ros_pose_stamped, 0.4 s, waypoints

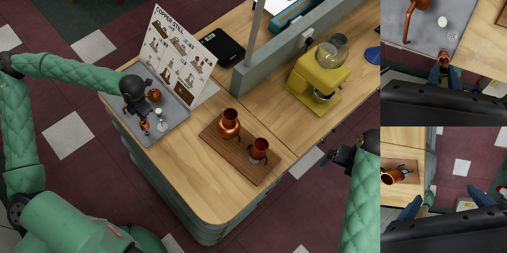R 640 -651 341, 0 0 -100, 0 -100 0, 110. L 580 82 180, 0 0 -100, -26 -97 0, 20. Camera 148 -387 1291, 39 22 -90, 47 -88 -1
right_pose: {position: {x: 0.6397, y: -0.6506, z: 0.3412}, orientation: {x: -1.000, y: 0.000, z: 0.001, w: 0.000}}
right_gripper: {position: 0.1100}
left_pose: {position: {x: 0.5802, y: 0.0819, z: 0.1795}, orientation: {x: 0.992, y: -0.129, z: 0.001, w: 0.001}}
left_gripper: {position: 0.0198}

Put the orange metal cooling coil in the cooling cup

right_pose: {position: {x: 0.6388, y: -0.6514, z: 0.3412}, orientation: {x: -1.000, y: 0.000, z: 0.000, w: 0.000}}
left_pose: {position: {x: 0.5905, y: 0.0334, z: 0.2298}, orientation: {x: 0.992, y: -0.125, z: 0.001, w: 0.001}}
left_gripper: {position: 0.0092}
